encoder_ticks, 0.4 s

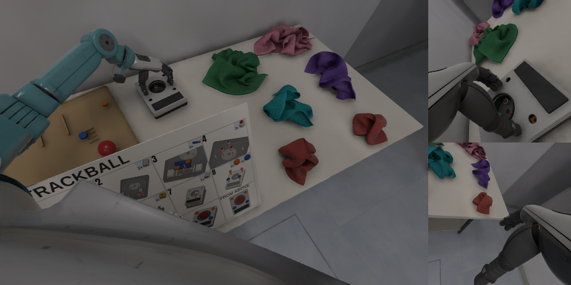R joints -7 53 26 130 54 -84 18, 392 -410 189, 0 0 -100, 100 0 0, 96, tips 15 -12 123, 21 106 124, 4 106 125. L joints 38 47 -25 71 76 -60 -41, 550 390 50, 1 -1 -100, -81 59 -2, 79, tips 15 0 124, 24 -94 125, 7 -93 126. Torso joints 331. Base. Head 20 60. Camera 123 23 569, 47 17 -87, 34 -94 0
1970,2655,2348,3529,2659,1090,2258,96,15,-12,123,21,106,124,4,106,125,2476,2582,1763,2853,2908,1368,1586,79,15,0,124,24,-94,125,7,-93,126,331,0,0,2048,2276,2732

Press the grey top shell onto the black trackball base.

1972,2656,2346,3529,2658,1090,2259,96,15,-12,123,21,106,124,4,106,125,2475,2574,1762,2838,2909,1375,1573,79,15,0,124,24,-94,125,7,-94,126,331,0,0,2048,2275,2733
